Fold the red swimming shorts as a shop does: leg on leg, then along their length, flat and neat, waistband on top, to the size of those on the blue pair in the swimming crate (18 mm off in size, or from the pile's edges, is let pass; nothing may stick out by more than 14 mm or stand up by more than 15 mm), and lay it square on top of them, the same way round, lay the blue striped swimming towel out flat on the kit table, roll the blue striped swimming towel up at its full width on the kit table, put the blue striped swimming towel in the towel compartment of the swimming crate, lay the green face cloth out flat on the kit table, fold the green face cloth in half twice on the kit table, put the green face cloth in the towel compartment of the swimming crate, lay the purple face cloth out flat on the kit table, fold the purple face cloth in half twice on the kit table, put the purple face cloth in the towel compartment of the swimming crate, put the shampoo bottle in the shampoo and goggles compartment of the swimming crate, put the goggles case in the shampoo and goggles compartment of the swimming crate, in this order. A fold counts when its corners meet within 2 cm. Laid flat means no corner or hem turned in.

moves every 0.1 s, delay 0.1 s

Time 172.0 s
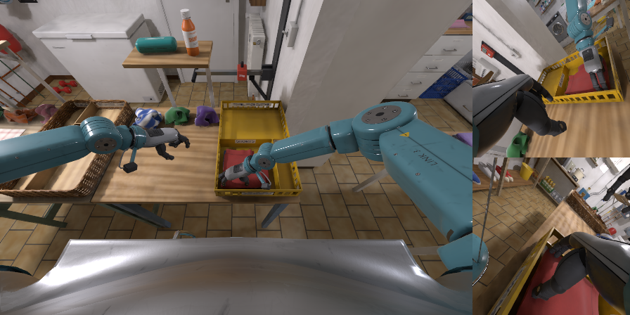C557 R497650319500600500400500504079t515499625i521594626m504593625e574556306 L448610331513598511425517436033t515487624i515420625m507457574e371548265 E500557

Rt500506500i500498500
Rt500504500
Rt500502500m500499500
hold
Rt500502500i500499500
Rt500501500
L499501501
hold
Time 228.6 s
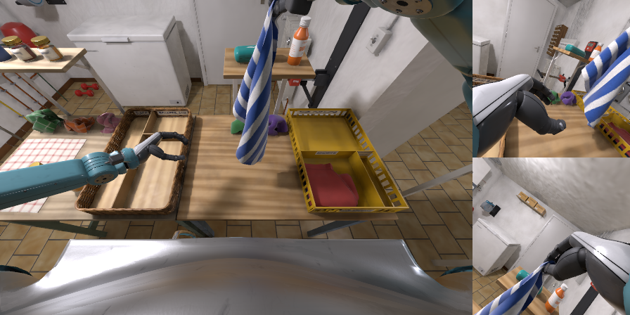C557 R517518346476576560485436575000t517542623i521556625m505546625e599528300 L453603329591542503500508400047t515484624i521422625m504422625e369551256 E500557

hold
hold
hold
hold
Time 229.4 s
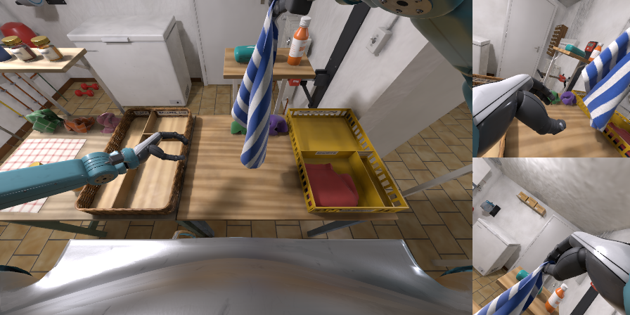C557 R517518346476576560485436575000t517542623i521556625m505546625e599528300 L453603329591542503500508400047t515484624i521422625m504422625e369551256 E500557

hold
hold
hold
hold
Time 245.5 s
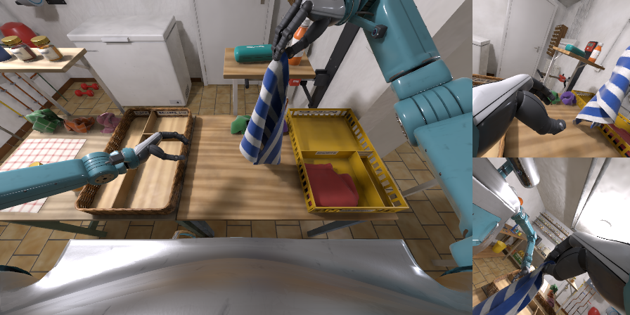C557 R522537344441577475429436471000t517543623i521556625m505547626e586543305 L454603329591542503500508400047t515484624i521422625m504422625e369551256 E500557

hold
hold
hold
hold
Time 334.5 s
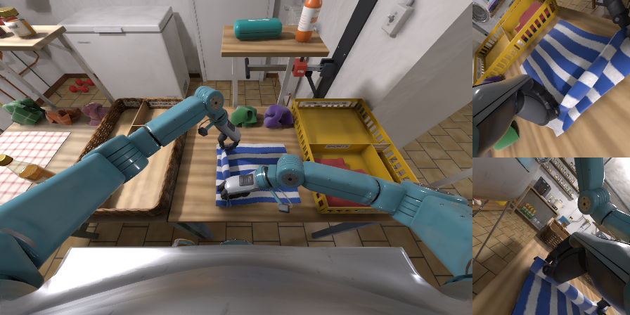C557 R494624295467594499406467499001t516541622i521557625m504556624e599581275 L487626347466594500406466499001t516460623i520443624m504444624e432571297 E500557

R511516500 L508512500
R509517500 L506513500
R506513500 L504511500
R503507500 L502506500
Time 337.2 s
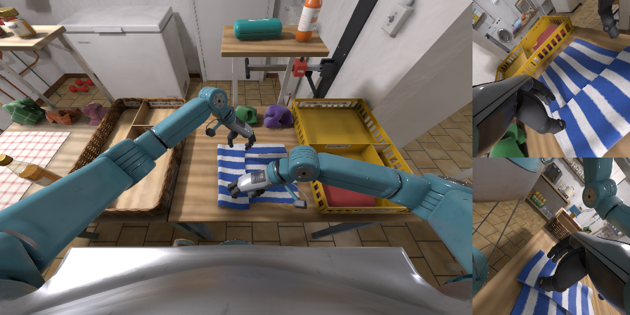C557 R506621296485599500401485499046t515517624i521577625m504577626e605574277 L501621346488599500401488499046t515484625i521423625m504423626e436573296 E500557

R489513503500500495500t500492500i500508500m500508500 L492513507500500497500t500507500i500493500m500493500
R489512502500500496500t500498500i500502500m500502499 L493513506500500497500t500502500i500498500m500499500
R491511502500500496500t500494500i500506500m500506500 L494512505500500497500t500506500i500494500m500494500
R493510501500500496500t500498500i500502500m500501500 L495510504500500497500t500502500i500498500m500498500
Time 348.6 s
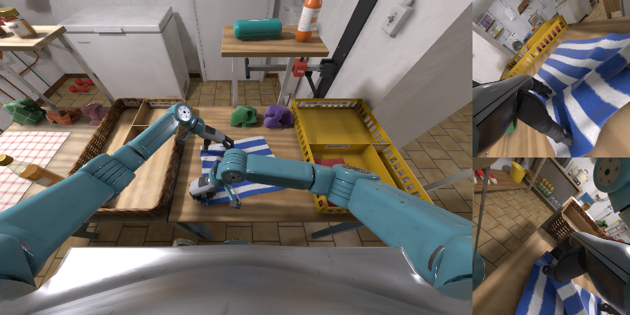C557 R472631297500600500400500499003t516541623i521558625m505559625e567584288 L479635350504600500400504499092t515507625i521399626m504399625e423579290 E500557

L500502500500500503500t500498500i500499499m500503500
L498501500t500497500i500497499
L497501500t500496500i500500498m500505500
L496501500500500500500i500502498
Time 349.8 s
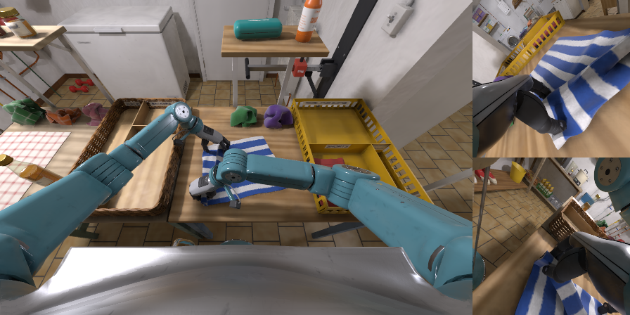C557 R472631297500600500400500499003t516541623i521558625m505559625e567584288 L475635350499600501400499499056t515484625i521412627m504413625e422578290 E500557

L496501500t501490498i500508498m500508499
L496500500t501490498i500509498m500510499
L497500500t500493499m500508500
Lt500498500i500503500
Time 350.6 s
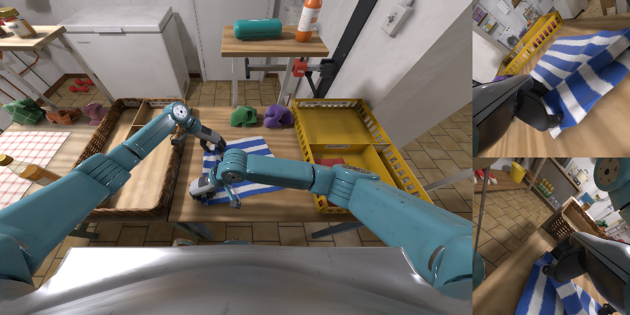C557 R472631297500600500400500499003t516541623i521558625m505559625e567584288 L473635350499600500400499499028t516471623i521426625m504430625e420578290 E500557

Lt500501500i500501500
L499501500t500502500
Li500500501
L497500500i500503500
L497500500500500501500i500504500m500501500
L497501500t500498500i500505500m500503500
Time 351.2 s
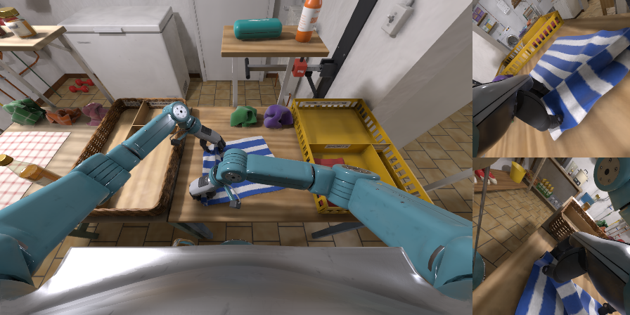C557 R472631297500600500400500499003t516541623i521558625m505559625e567584288 L473635350499600500400499499029t515473624i521427625m504432625e420578289 E500557

L497501501500500501500i500505500m500504500
L496500500i500504500m500504500
L497500500500500501500t500497501i500506500m500504500
L497501500500500502500m500505500
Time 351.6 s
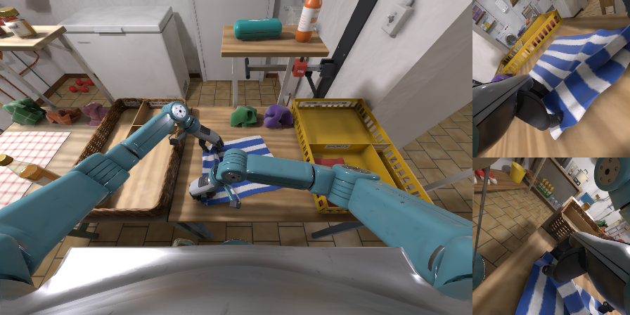C557 R472631297500600500400500499003t516541623i521558625m505559625e567584288 L472635350497600501400497499022t515471624i521433625m504435625e420578289 E500557

L497500500500500502500t500497500i500505500m500505500
Lt500496500i500505500m500504500
Lt500498500i500501500m499500500
Lt500492498i500505498m500502499
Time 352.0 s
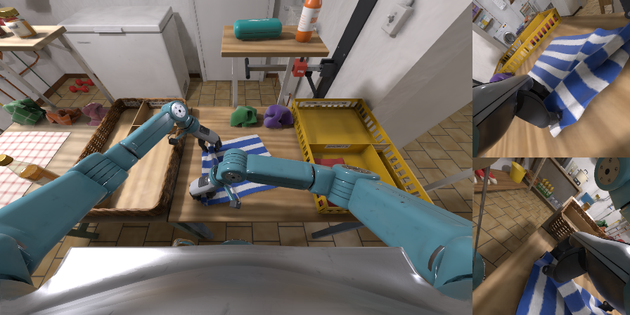C557 R472631297500600500400500499003t516541623i521558625m505559625e567584288 L470635350495600501400495499013t516468624i521439626m504440625e419578290 E500557

Lt501486496i500509497m500505498
Lt501484495i500510497m500506498
Lm500505498
Lm500505498
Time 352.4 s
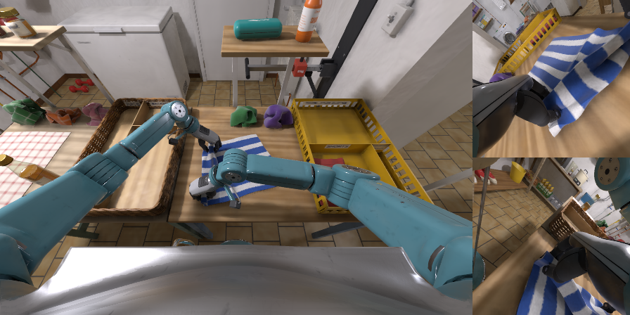C557 R472631297500600500400500499003t516541623i521558625m505559625e567584288 L470635350495600500400495499005t516462623i521442625m504442625e419578290 E500557

Li499509497
hold
Lm501505498
Lt501487495
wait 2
R499498500 L500497501
R498496500 L500494501500500499500
R497496500 L500492501500500498500
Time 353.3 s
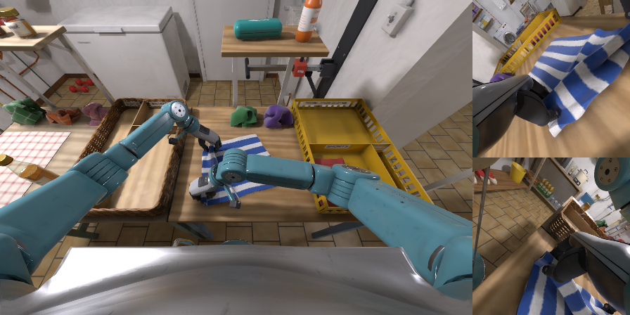C557 R472631297500600500400500499003t516541623i521558625m505559625e567584288 L471634350495600501400495499005t516462623i520442625m505442625e419578290 E500557

R496496499 L500492501500500497500
R495496499 L500492501500500497500
R494496500 L499492501500500498500
R493496500 L498493500
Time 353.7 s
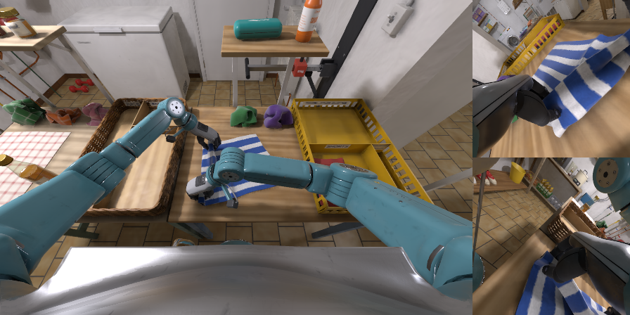C557 R470629296500600500400500499003t516541623i521558625m505559625e565583289 L471631351499600501400499499004t516462623i520442625m505442625e418577290 E500557

R492496499 L498493500
R490496499 L496493501
R488496499 L494493501
R488497499 L494494500
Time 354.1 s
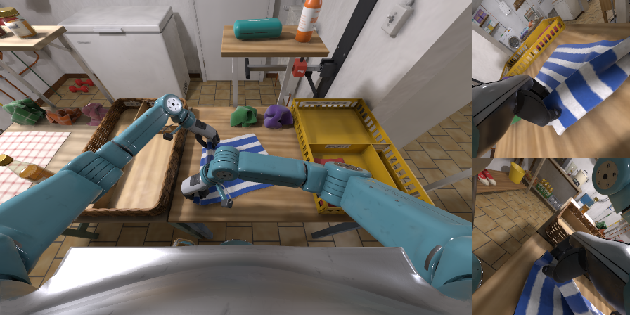C557 R466627296500600500400500499003t516541623i521558625m505559625e562583289 L469628351499600501400499499004t516462623i520442625m505442625e416576290 E500557

R489498499 L494496500
R490499499 L494498501
R491500500 L494499501
R492501500 L494500500
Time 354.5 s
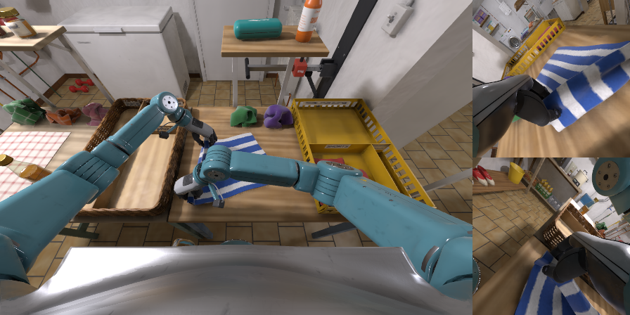C557 R462627296501600500400501499003t516541623i521558625m505559625e557582290 L467627351499600501400499499004t516462623i520442625m505442625e415576289 E500557

R492500500 L494500500
R493501500 L494501500
R493501500 L494501500
R494502500 L494501499
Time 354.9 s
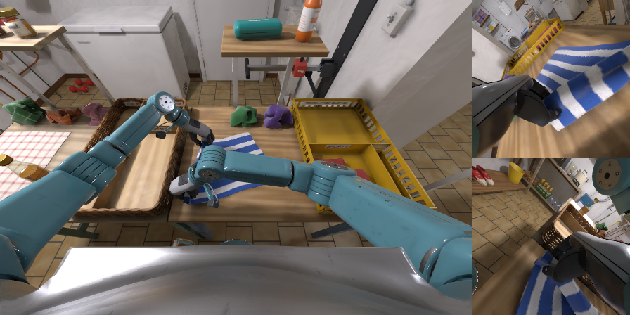C557 R458627296500600500400500499003t516541623i521558625m505559625e554582290 L464627351499600501400499499004t516462623i520442625m505442625e413576289 E500557

R495502500 L495501500
R497502499 L497501500
hold
R500500500
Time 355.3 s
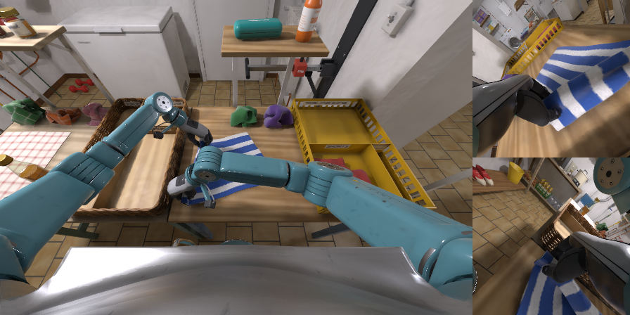C557 R457628296500600500400500499003t516541623i521558625m505559625e552582289 L462627351499600501400499499004t516462623i520442625m505442625e413576288 E500557

hold
hold
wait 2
R506490500 L504490500500500498500
R513480500 L508480500500500497500
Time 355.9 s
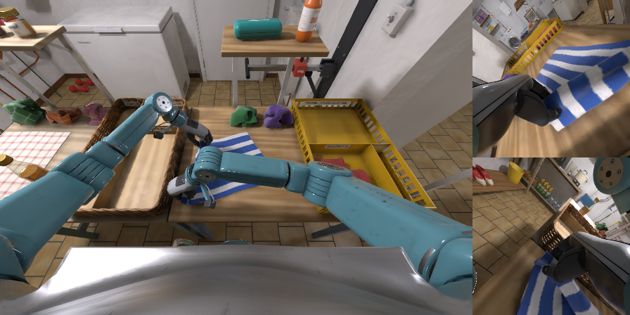C557 R457628296500600500400500499003t516541623i521558625m505559625e552582289 L462627351499600501400499499004t516462623i520442625m505442625e412576288 E500557

R517474500 L511474500500500497500
R519473500 L513474499500500497500
R521472500 L516473499500500497500
R523472500 L518472500500500497500
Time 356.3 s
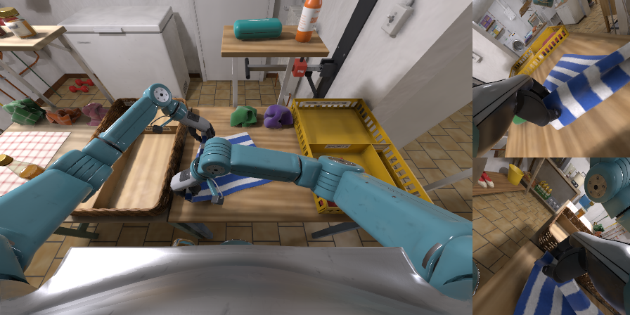C557 R463618296500600500400500499003t516541623i521558625m505559625e558580292 L467618351504600501400504499004t516462623i520442625m505442625e412574289 E500557

R525471500 L520471500499500497500t501488496
R526470500 L521470500499500497500e505490509
R528468500500500501500 L523469500500500496500
R531467500500500502500e530484505 L526467500500500495500
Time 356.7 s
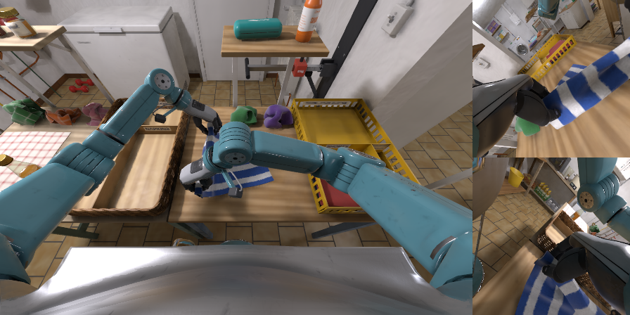C557 R474605296500600500400500499003t516541623i521558625m505559625e567575295 L475605350508600500400508499004t516461623i520442625m505442625e414571293 E500557

R535465500499500503500 L531464500500500494500m500505498
R538463500499500503500 L535462500500501494500
R540463500500499503500 L536463500500500494500
R541463500500499502500 L537464500500500495500
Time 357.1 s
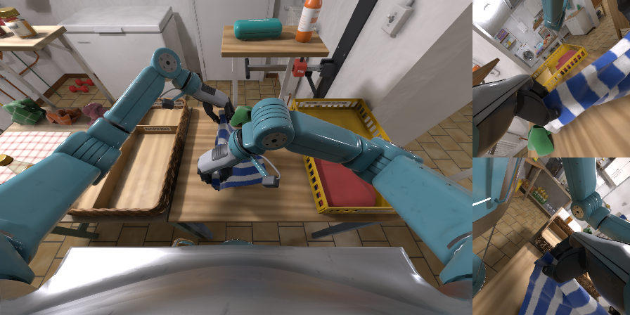C557 R488590296496600500400496499003t516541623i521558625m505559625e581569296 L488590351516599500401516499004t516461623i521442625m504442625e420567297 E500557

R541465500499500502500 L537466500500500495500
R540468501499500503500 L537468500500500494500
R540470501499500503500 L538470500500500495500
R541472500499500503500 L539471499501500496500
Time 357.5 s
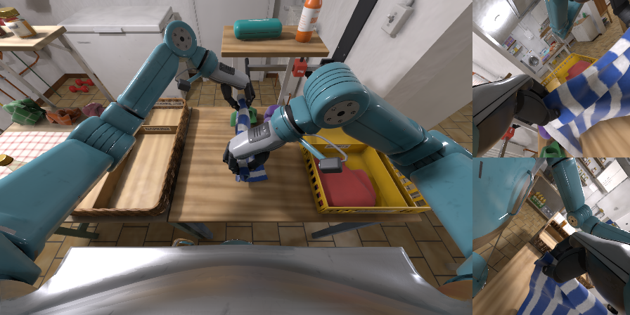C557 R505576296491600500400491499003t516541623i521558625m505559625e597561292 L504576351523597500403523499004t516461623i521442625m504442625e430561302 E500557

R543472500500500503500 L541472499501500496500
R545472500500500503500 L543472499500500495500
R545473500499500503500 L544473499500500496500e528476506
R543475500499500503500 L542475499500500496500e522470506
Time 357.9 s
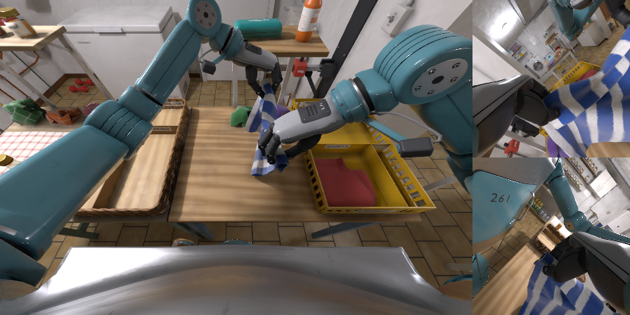C557 R523563296487599501401487499003t516541622i522558625m505559625e613554282 L522564351529596500404529500004t516461623i521442625m504442625e442554305 E500557

R538478501499500503500 L536479500500500496500e517470504
R533482501499500503500 L530482500501499495500e515476503
R525487500500500503500 L522487500501499496500e511484501
R516492500500500503500 L515492500500500496500e507491500
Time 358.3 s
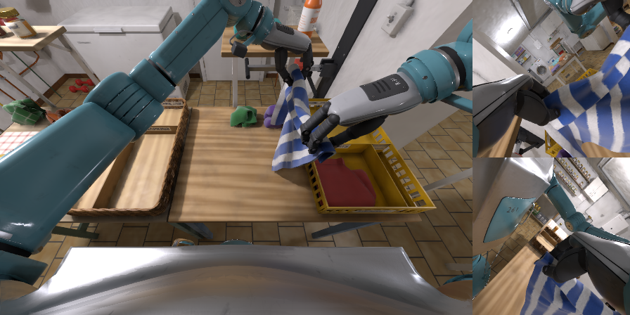C557 R539554296482598500402482499003t516541622i522558625m505560625e624548269 L538554351534594500406534499004t516461623i521442625m504442625e451542307 E500557

R507496501 L507496500
R502498501
Lm500506498
hold
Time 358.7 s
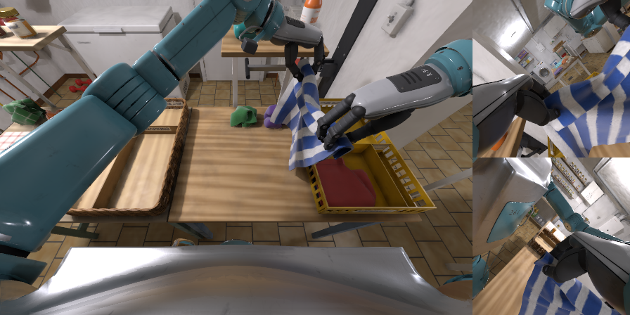C557 R544552296479598500402479499003t516541622i522558625m505560625e627546265 L542552350537593500407537500004t516461623i520442625m504442625e453539307 E500557

hold
R499502500 L500501500t501488496i500510497
R496507500 L496506500500500501500
R492513500 L492512500500500502500e487501501
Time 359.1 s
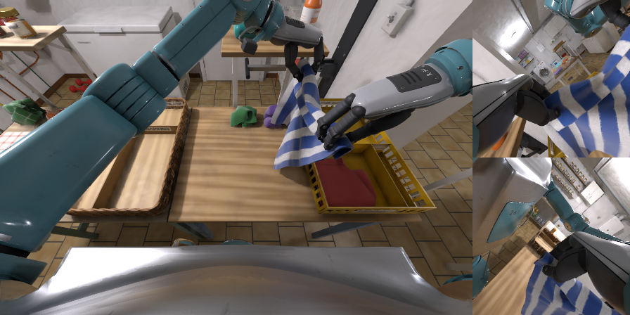C557 R543552296479598500402479499003t516541622i522558625m505560625e627546265 L542552350537593500407537499004t516461623i521442625m504442625e453540307 E500557

R486519500 L486519500500500502500e481503503
R482523500 L482523500500500502500t501487495i499510496m500506497e479510501
R480525500 L480525500500500503500e481514500
R478524500500500499500 L479524500500500503500e482513500
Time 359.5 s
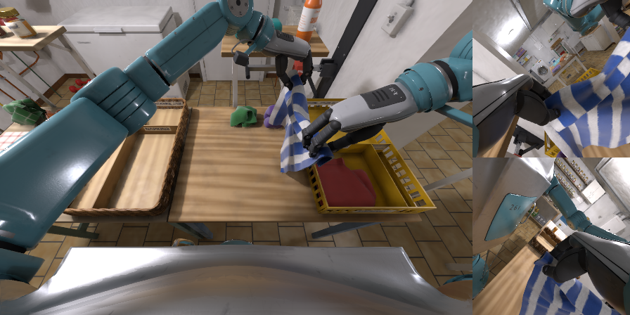C557 R538559296480598500402480499003t516541622i522558625m505560625e625550266 L537559350534594501406534499004t516461623i521442625m504442625e446542308 E500557

R475524500500500498500 L476524501500500504500
R473525501500500498500 L473525501500500504500
R471526500500500498500 L472526501500500504500
R470526500501500498500 L471527500499500504500
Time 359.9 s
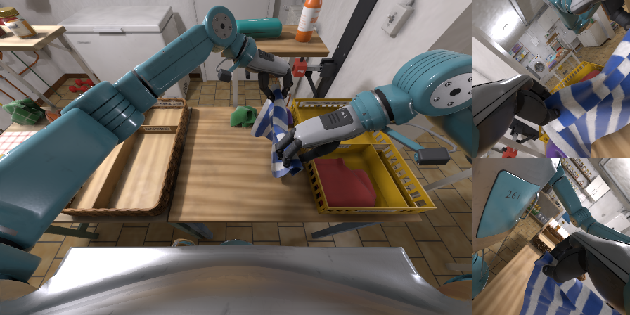C557 R528570296482598499402482499003t516541622i522558625m505560625e619557273 L526570351529596501404529499004t515461623i520442625m504443625e437547307 E500557

R469526500 L470526500499500504500
R468526500500500499500 L469526501500500504500
R469526500500500498500 L470526501500500504500
R470526500 L471526500500500504500
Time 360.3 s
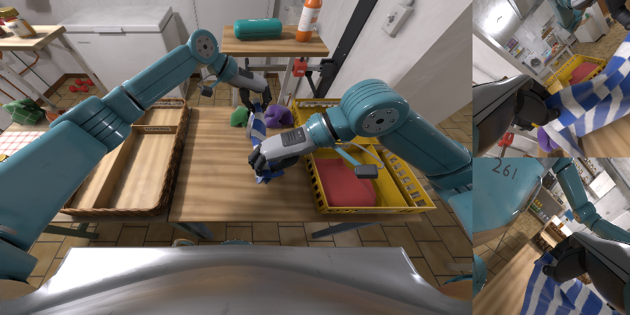C557 R515581296484599499401484499003t516541622i522558625m505560625e609565280 L514581351524597501403524499004t515461623i520442625m504443625e428553305 E500557

R471525500501500498500 L472526500500500504500
R472525500500500498500 L472526500500500504500
R472526500500500498500 L472526501500500504500
R471526500500500498500 L473526500499500504500
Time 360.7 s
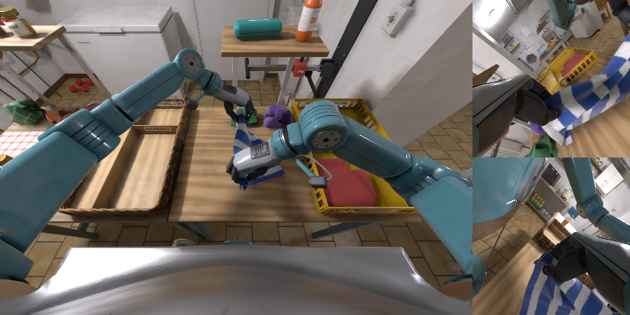C557 R502592296488599499401488499003t516541622i522558625m505560625e597573285 L501592351519598501402519499004t515461623i520443625m504443625e421558302 E500557

R471526500501500498500 L473526500499500504500
R472525500501500498500 L472525500500500504500
R473525499500500498500 L473525500500500504500
R474524499500500498500 L474524500500500504500
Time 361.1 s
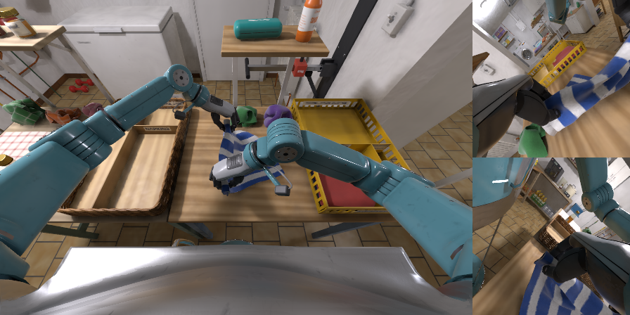C557 R490603296491600500400491499003t516541623i522558625m505560625e586579286 L489604351513599500401513499004t515462624i520443625m504443625e415562298 E500557

R475522500500500498500 L476523500500500504500
R475520500501500498500 L476520500500500504500
R476519500501500498500 L477519500500500504500
R477518499500500498500 L478518500500500503500
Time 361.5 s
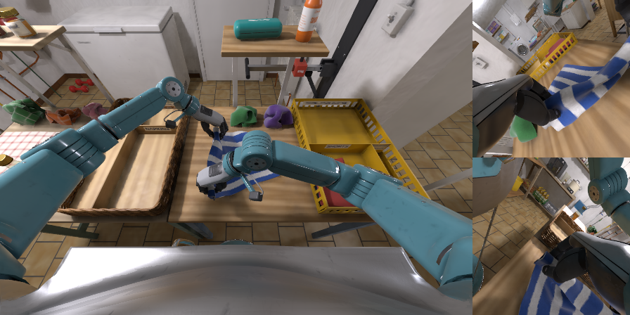C557 R479613296494600500400494499003t516541623i522558625m505560625e575583287 L478613350508600500400508499004t515462624i520443625m504443625e411564295 E500557

R479517500 L480517501500500503500
R480517500500500499500 L480516501500500503500
R480515500501500498500 L480516500
R480514499 L481514500500500502500
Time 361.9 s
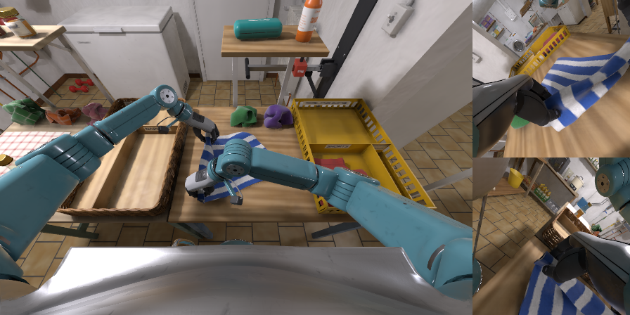C557 R470621296497600499400497499003t516541623i522558625m505560625e565585287 L469621351503600500400503499004t515462624i520443625m504443625e408566293 E500557

R481513500500500499500 L482513500500500503500
R484512500500500499500 L484512500500500503500
R490507500 L490508500
hold
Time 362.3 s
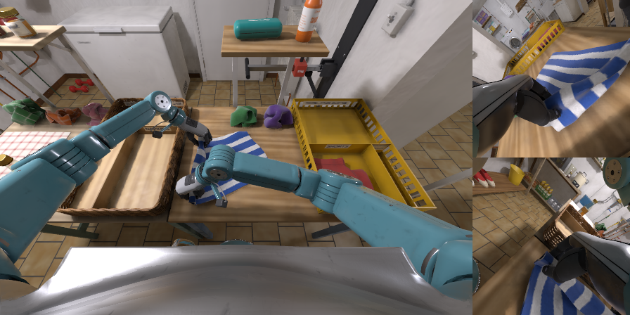C557 R463627296500600500400500498003t516541623i521558625m505560625e557586286 L462626350500600500400500499004t515462624i520443625m504443625e406567291 E500557

hold
hold
hold
L499507500500500502500
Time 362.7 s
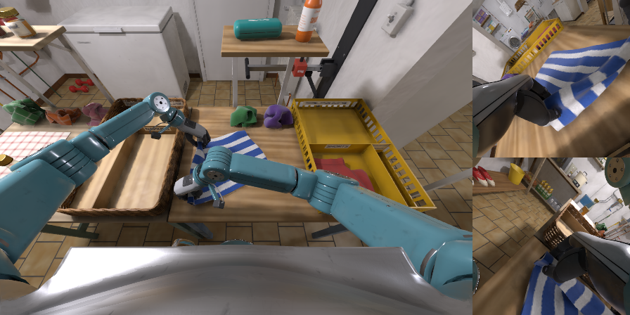C557 R462627296500600500400500498003t516541623i521558625m505560625e556586286 L460627351500600500400500499004t515462624i520443625m504443625e406568291 E500557

L497514500500500503500
L497516500500500504500
L497513500501500504500e503499502
L498509500501500504500
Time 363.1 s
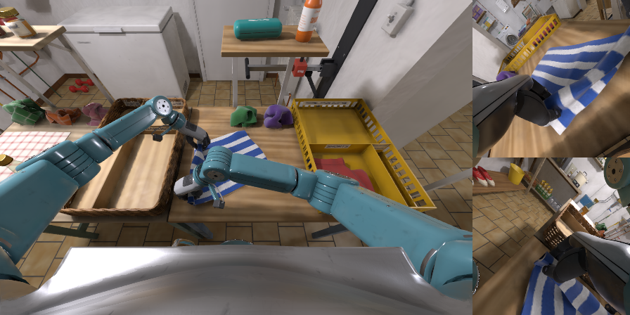C557 R462627296500600500400500498003t516541623i521558625m505560625e556586286 L459632351496600500400496499004t515462624i520443625m504443625e408569291 E500557

L498506500500500504500i500509497
L500504500500500501500t501490497i500506498m501503499
L500501500500500499500t500499499i501500500m500499500
Lt499507501i500494501m500494501
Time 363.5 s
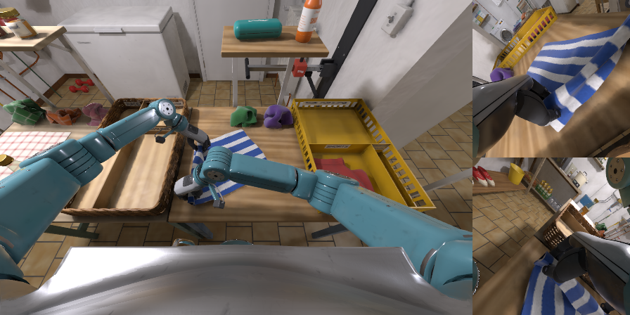C557 R462627296500600500400500498003t516541623i521558625m505560625e556586286 L459635351492600501400492499004t516462624i521443625m504443625e409568292 E500557

L500501500500500501500t499505500i500496500m500496500
L500501500500500502500t499510500i500492500m500491500
L501500500500500502500t500510500i500492500
L500499500t500509500i500495500m500495500
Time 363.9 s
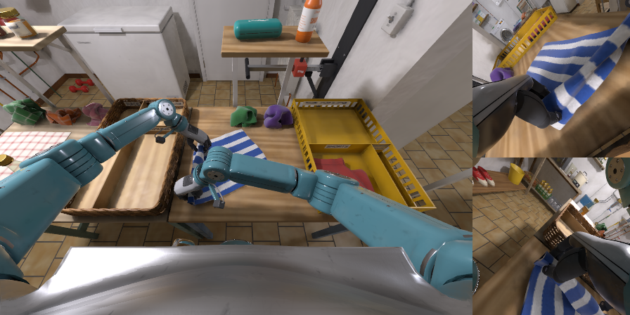C557 R462627296500600500400500498003t516541623i521558625m505560625e556586286 L459635351491600500400491499016t515469624i521438625m504437625e409568292 E500557

L500498500t500506500
L500497500
L500497500t500499500
Lt501491499i500503499m500502499
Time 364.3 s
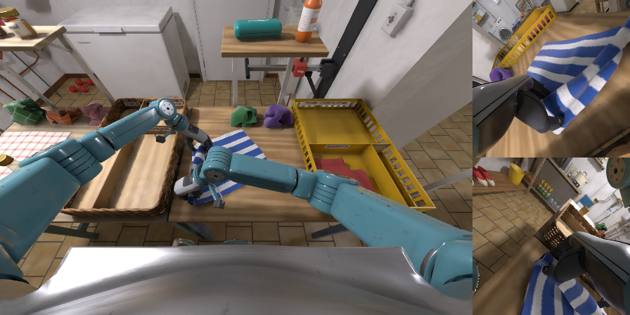C557 R462627296500600500400500498003t516541623i521558625m505560625e556586286 L459634351490600500400490499030t515478624i521432625m504433625e408568292 E500557

Lt501485498i500507499m500504499
Lt501484497i500509498m500505499
hold
Lt500496499i500503499
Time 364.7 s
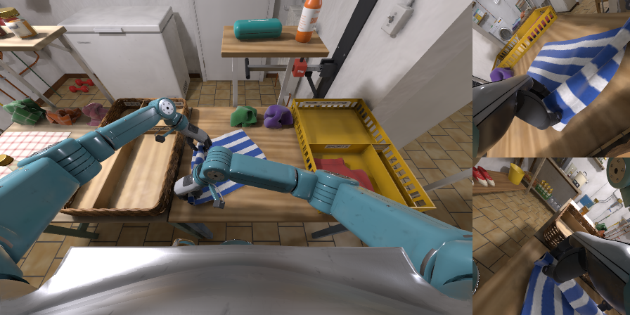C557 R462627296500600500400500498003t516541623i521558625m505560625e556586286 L459634351490600500400490499011t516464622i521439624m504437624e408568292 E500557

Lt500501500i500501500
Lt500502501i500500501m500500501
Lt500503501i500499501
Lt500503501
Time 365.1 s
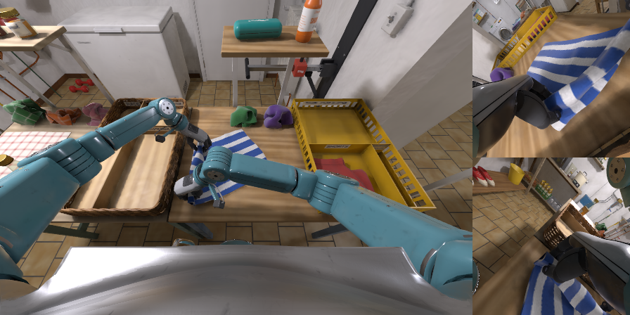C557 R462627296500600500400500498003t516541623i521558625m505560625e556586286 L459634351490600500400490499013t516466623i521438625m504437625e408568292 E500557

Lm500501500
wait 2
Lt500501500i500499500
hold
Lm500499500
L500498500500500499500t500503500i500498500m500497500
L500497500500500498500t500504501i500497501m500496501
L500497500500500497500t500509501i500491501m500491501
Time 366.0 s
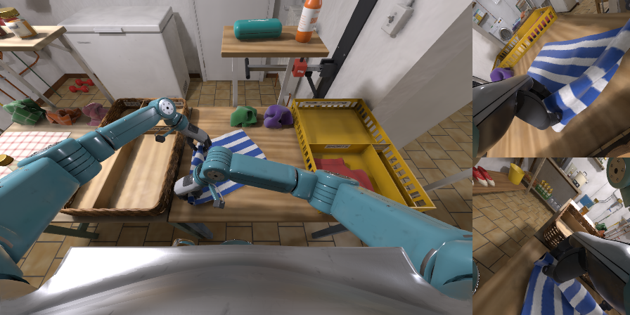C557 R462627296500600500400500498003t516541623i521558625m505560625e556586286 L459633351491600500400491499019t515470624i521436625m504436625e408568292 E500557

L500498500i500492500
L500497500500500498500m500495500
L500496500
L499496500500500499500
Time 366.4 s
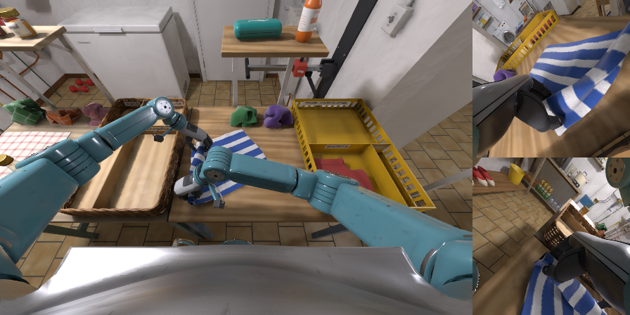C557 R462627296500600500400500498003t516541623i521558625m505560625e556586286 L459632351494600501400494499034t515477624i521428625m504428626e407568291 E500557

L499497500500500499500t500497500i500503500m500504500
L500498500t500495499i500502500m500502499
Lt500490498i500505499m500503499
Lt500496500i500504500m500505500
